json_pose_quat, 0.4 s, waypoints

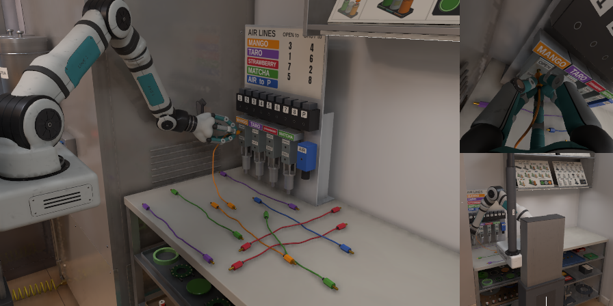R 758 237 184, 92 -20 -33, -29 -92 -25, 9, tips 0 -11 149, 18 -3 149, 11 11 143, -2 11 147, -7 0 145. Base. Camera -84 -932 594, 55 77 -32, 81 -58 0
{"arm": {"position": [0.758, 0.237, 0.184], "rotation": [0.019, -0.792, 0.195, -0.579], "gripper": 0.009, "thumb": [0.000, -0.011, 0.149], "index": [0.018, -0.003, 0.149], "middle": [0.011, 0.011, 0.143], "ring": [-0.002, 0.011, 0.147], "little": [-0.007, 0.000, 0.145]}, "base": [0.000, 0.000, 0.000]}

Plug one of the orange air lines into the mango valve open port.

{"arm": {"position": [0.747, 0.236, 0.184], "gripper": 0.000, "thumb": [0.000, -0.003, 0.144], "index": [0.006, -0.003, 0.144], "middle": [0.010, 0.007, 0.140], "ring": [0.000, 0.000, 0.141], "little": [0.000, 0.001, 0.141]}, "base": [0.000, 0.000, -0.001]}
